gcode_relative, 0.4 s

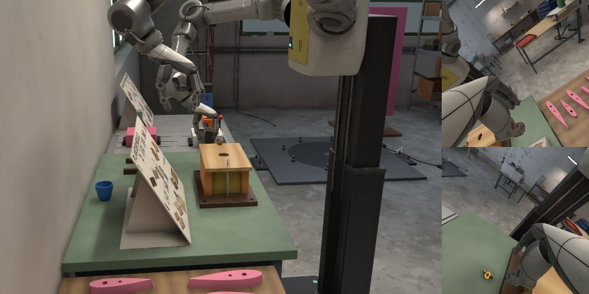R 401 -204 941, -1 0 -100, -100 7 1, 23, tips 14 23 134, 17 77 135, 7 47 80, -11 44 71. L 526 410 1203, 0 0 -100, 100 3 0, 36, tips 14 -25 134, 25 -77 136, 7 -77 135, -11 -44 71. Base. Camera 564 1466 1448, -12 -94 -31, -99 13 1

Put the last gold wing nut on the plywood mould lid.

T1 G91 G1 X4.5 Y-14.1 Z-72.7 A0.1 B-0.2 C-5.5 S20.6
T1 M100 (thumb) 0.0 -1.6 0.5
T1 M100 (index) 0.0 3.0 0.6
T1 M100 (ring) 0.3 -0.2 1.1
T2 G91 G1 X-0.2 Y-0.3 Z0.2 A0.0 B0.0 C0.0 S37.0
